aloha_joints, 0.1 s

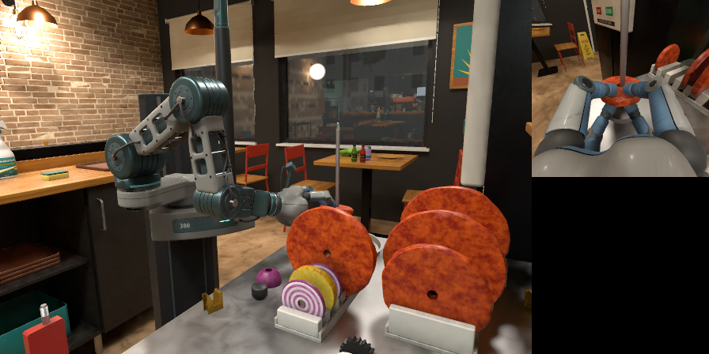R joints 48 -85 54 126 -76 -28 51, 304 347 116, -14 96 -22, 73 -5 -68, 20, tips 0 -19 155, 19 0 156, 0 20 155, -20 0 155. Torso joints 569. Base. Camera 1122 -96 382, -93 31 -19, 32 95 -3
[0.837, -1.482, 0.943, 2.207, -1.319, -0.487, 0.886, 0.12, 0.000, -0.019, 0.155, 0.019, 0.000, 0.156, 0.000, 0.020, 0.155, -0.020, 0.000, 0.155, 0.569, 0.000, 0.000, 0.000]

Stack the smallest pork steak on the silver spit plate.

[0.838, -1.483, 1.019, 2.171, -1.329, -0.498, 0.851, 0.03, 0.000, 0.006, 0.140, -0.020, -0.003, 0.125, 0.000, -0.018, 0.128, 0.018, -0.003, 0.126, 0.569, 0.000, 0.000, 0.000]
